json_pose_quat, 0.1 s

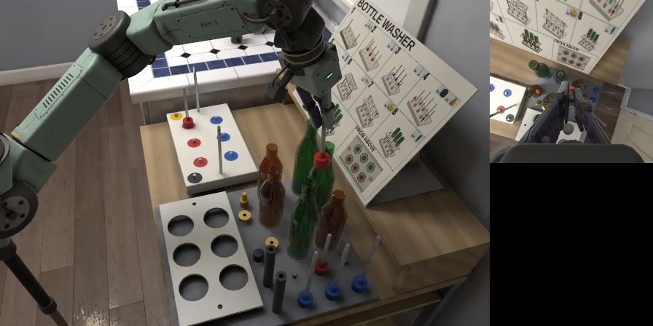R 823 -57 1136, 38 2 -93, 33 -94 11, 7. Base. Camera 526 -566 1582, 20 68 -70, 96 -27 1
{"arm": {"position": [0.823, -0.057, 1.136], "rotation": [0.023, 0.965, 0.177, 0.191], "gripper": 0.007}, "base": [0.000, 0.000, 0.000]}

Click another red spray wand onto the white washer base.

{"arm": {"position": [0.799, 0.007, 1.135], "rotation": [0.010, 0.967, 0.175, 0.184], "gripper": 0.000}}
